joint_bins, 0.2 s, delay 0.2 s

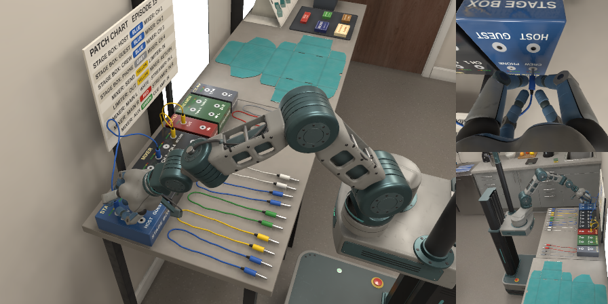R joints -72 47 36 92 19 10 -31, 692 311 956, 70 -3 -71, 51 72 47, 25, tips 0 -22 157, 22 0 157, 0 22 158, -22 0 158. Torso joints 587. Base. Camera 215 845 1758, 24 -69 -68, -94 -35 2

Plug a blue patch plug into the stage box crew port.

128 128 128 128 128 128 128 18 128 129 128 127 128 128 128 126 128 130 128 128 128 128 128 128
